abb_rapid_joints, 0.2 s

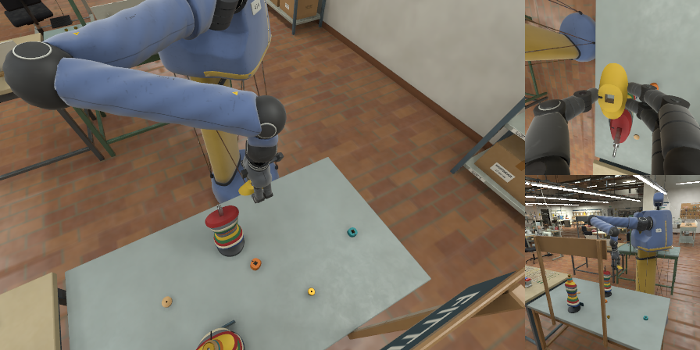R joints 63 107 -74 124 -84 13 154, 314 -656 347, -16 17 -97, 67 -70 -24, 44, tips 0 -33 176, 15 33 178, -15 33 178. Torso joints 895. Base. Camera 477 -1096 1076, -16 55 -82, 96 27 -1
MoveAbsJ [63.3,107.2,-73.5,124.3,-84.0,13.2,154.1], vmax, fine, tool0;
g_MoveTo 43.5;
Set_thumb [0.0,-33.1,176.3];
Set_index [15.2,32.8,177.9];
Set_middle [-15.2,33.1,177.6];
Set_torso [895.1];
Set_base [0.0,0.0,0.0];

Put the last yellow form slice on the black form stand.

MoveAbsJ [58.9,112.7,-69.6,122.1,-84.2,16.5,147.2], vmax, fine, tool0;
g_MoveTo 29.0;
Set_thumb [0.0,-16.1,171.6];
Set_index [15.2,18.3,174.0];
Set_middle [-15.2,19.4,174.5];
